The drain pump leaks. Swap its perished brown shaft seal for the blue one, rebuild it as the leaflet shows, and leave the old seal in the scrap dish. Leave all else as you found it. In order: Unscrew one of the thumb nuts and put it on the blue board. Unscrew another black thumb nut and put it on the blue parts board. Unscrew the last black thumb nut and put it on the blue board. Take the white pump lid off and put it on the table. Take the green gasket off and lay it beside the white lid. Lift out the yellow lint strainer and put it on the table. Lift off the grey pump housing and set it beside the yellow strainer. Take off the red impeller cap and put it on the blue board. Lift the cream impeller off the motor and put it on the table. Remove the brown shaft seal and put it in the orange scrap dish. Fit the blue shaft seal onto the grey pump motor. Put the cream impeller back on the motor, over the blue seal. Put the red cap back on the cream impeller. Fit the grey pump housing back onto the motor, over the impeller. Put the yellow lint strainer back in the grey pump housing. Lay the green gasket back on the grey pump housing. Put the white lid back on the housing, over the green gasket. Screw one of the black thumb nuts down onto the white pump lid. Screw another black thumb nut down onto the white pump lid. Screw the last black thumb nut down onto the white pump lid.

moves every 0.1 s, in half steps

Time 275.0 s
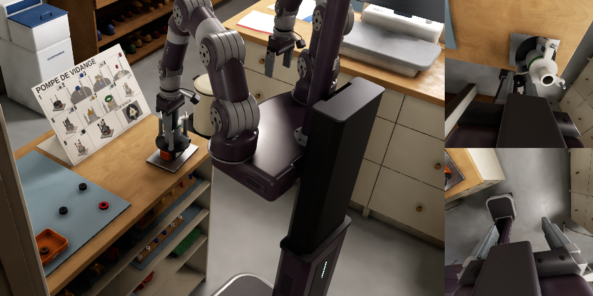C538 R562715636500600500567500574094e576604594 L471750590500600500560500580024e489632559

L500498496500612500500
L500498496500614500500
L500498496500614500500
L500498496500612500500
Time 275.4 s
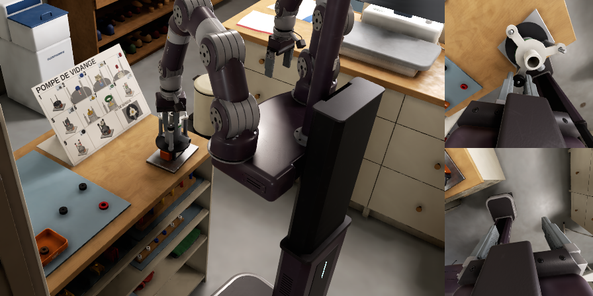C538 R562715636500600500567500574094e576604594 L471750590500600500600500509024e489632559

L501498494500612500500
L501498494500614500500
L500498496500614500500
L500498496500612500500
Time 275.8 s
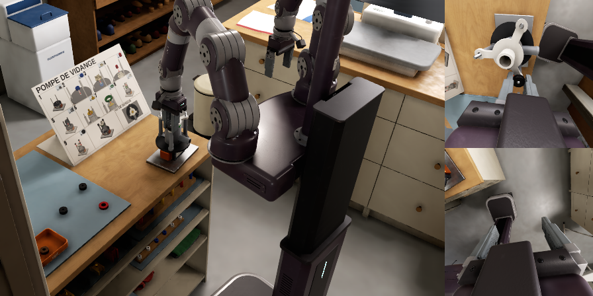C538 R562715636500600500567500574094e576604594 L472750590500600500581500441024e489632559

L500498496500614500500
L500498496500614500500
L498498496500608500515
L500500496500570500513
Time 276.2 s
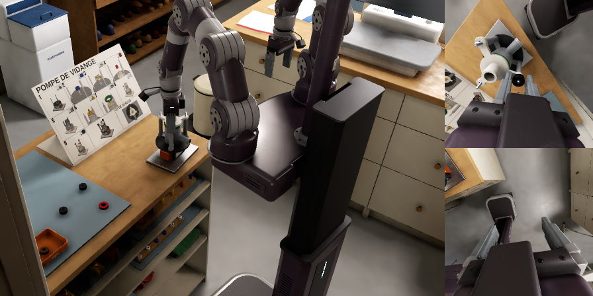C538 R561715636500600500567500574094e576604594 L471750590500600500507500400040e489632559

L502500498500528500500
L502498498
hold
hold
hold
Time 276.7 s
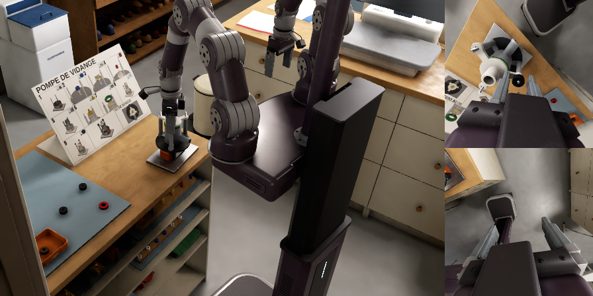C538 R562715636500600500567500574094e576604594 L471750590500600500501500400038e489632559

L500474498500484500500
L498450496500468500500
L491448489500462500500
L480464484500462500500
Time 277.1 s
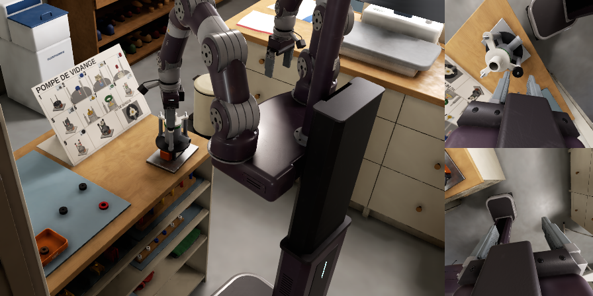C538 R562715636500600500567500574094e576604594 L471742589500600500519500402038e490627556

L462488478500462500500
L449508472500462500500
L443522469500462500500
L443526469500462500500
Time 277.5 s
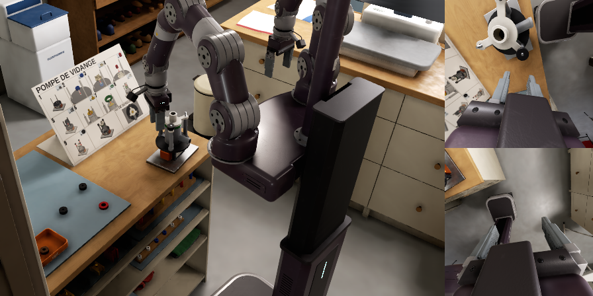C538 R561715636500600500567500574094e576604594 L459744583501600500549500413038e484628553

L445528468500462500500
L448528466500462502500
L450530466500462502500
L449532468500462502500
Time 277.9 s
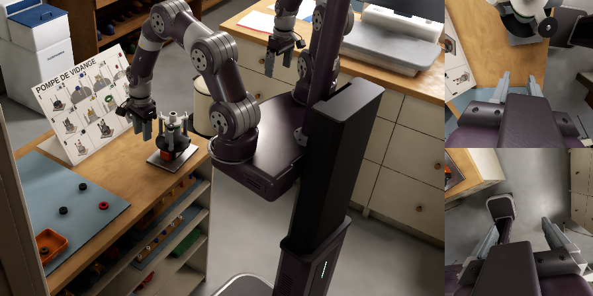C538 R562715636500600500567500574094e576604594 L448750577501600501572500430038e476633550

L447532470500462502500
L447532472500462502500
L447532470500464502500
L447532470500464500500
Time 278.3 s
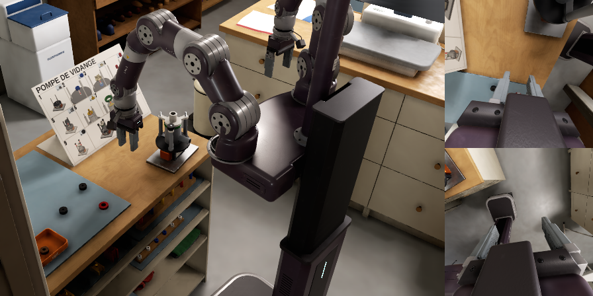C538 R561715636500600500567500574094e576604594 L438757572500600500586500450038e467640548

L445532470500462500500
L445530468500462502500
L447528468500462502500
L449528470500462502500
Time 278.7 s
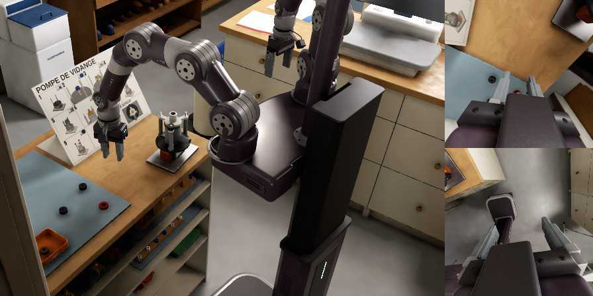C538 R561715636500600500567500574094e576604594 L425764564501600500598499479038e459648544

L449530470500462502500
L449530472500462502500
L449530470500462502500
L447530468500462502500
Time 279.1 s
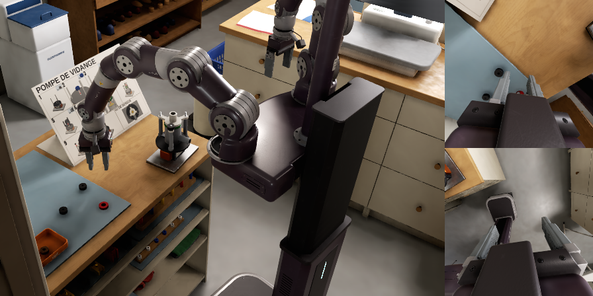C538 R561715636500600500567500574094e576604594 L415770559501600501600499504038e453657540

L445532468500462502500
L445532470500462502500
L457532473500464500500
L468528478500466500500
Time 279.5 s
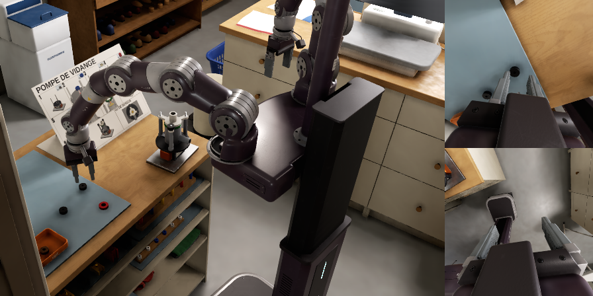C538 R561715635500600500567500574094e576604594 L404778552501600501594499534038e447668535

L483520488500474502500
L494510497500486504500
L502504500500494502500
hold
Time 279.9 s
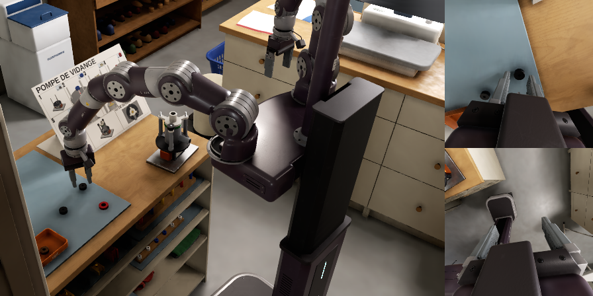C538 R561715635500600500567500574094e576604594 L402780551500600500590500544038e446672534

hold
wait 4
L504496500
hold
L502498500
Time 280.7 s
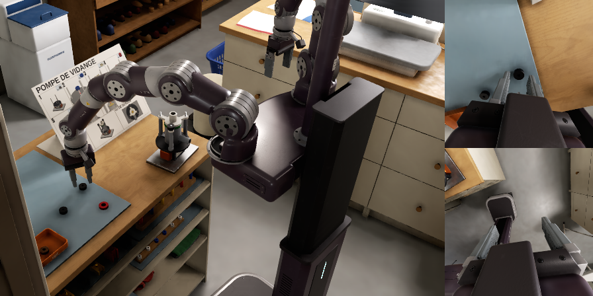C538 R561715636500600500567500574094e576604594 L402780551500600500590500544038e446672535

hold
L502500500
L502512500
L502524502
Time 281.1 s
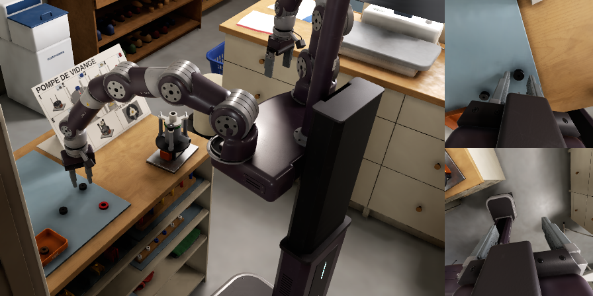C538 R561715636500600500567500574094e576604594 L402781552500600500590500544038e446673535

L502526500
L502518500
L500508500
hold
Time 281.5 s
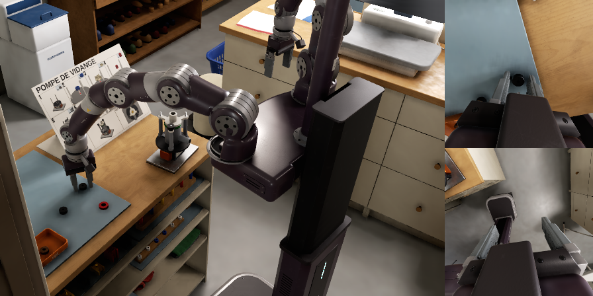C538 R561715636500600500567500574094e576604594 L402786552500600500590500544038e446677535

hold
L502498498500500500462
hold
hold
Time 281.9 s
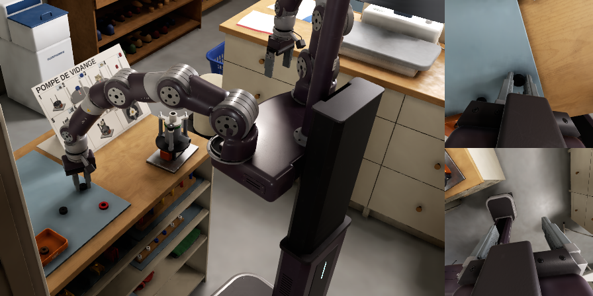C538 R561715636500600500567500574094e576604594 L402786552500600500590499544025e446677535

hold
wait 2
L511478509500486500500
L524458521500470500500
L542444541500464500500
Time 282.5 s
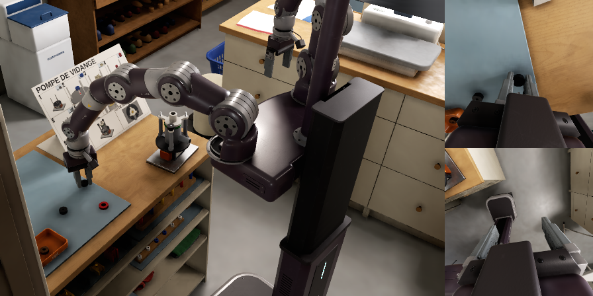C538 R561715635500600500567500574094e576604594 L404782554500600500585500553025e447672536

L558440557500464500500
L569438564498464500500
L573438567500464498500
L571442567500464498500
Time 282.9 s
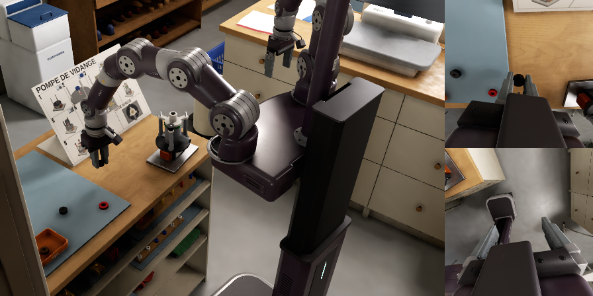C538 R561715636500600500567500574094e576604594 L417770567499600500568501573025e455658545

L569448564500464498500
L569450564500464498500
L569448566500464498500
L569446566500464498500
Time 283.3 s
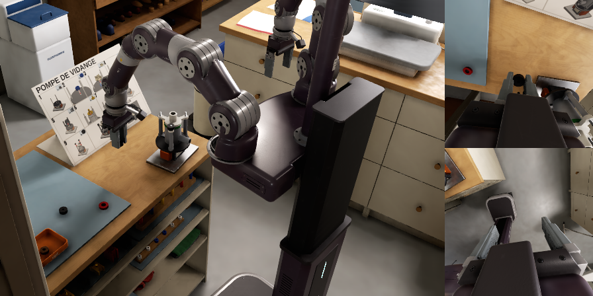C538 R561715636500600500567500574094e576604594 L431759581499600499546501589025e465647553

L569444568502464498500
L569444566502464498500
L569446562500464498500
L573450563500462498500
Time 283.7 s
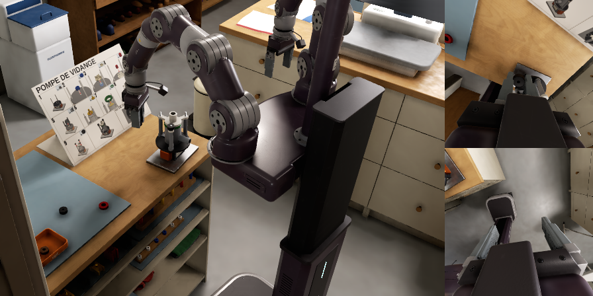C538 R562715636500600500567500574094e576604594 L443749593499600500525500597025e476639559

L575454565500462498500
L566466560500464498500
L551482550500466500500
L531500532502466500500
